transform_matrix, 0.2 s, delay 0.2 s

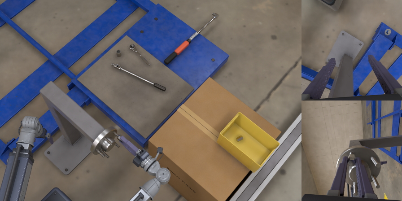R 607 51 628, 0 100 0, -20 0 -98, 19. L 386 413 390, 0 0 -100, -58 81 0, 80. Camera 238 -427 2318, 32 28 -91, 67 -74 1
right matrix: 0.981 -0.195 0.003 0.607 -0.003 0.000 1.000 0.051 -0.195 -0.981 0.000 0.628; gripper: 0.019
left matrix: -0.812 -0.584 -0.002 0.386 -0.584 0.812 0.002 0.413 0.001 0.003 -1.000 0.390; gripper: 0.080

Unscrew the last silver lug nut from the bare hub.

right matrix: 0.984 -0.177 0.013 0.608 -0.012 0.006 1.000 0.052 -0.177 -0.984 0.004 0.628; gripper: 0.034
left matrix: -0.812 -0.584 -0.002 0.386 -0.584 0.812 0.002 0.413 0.000 0.002 -1.000 0.390
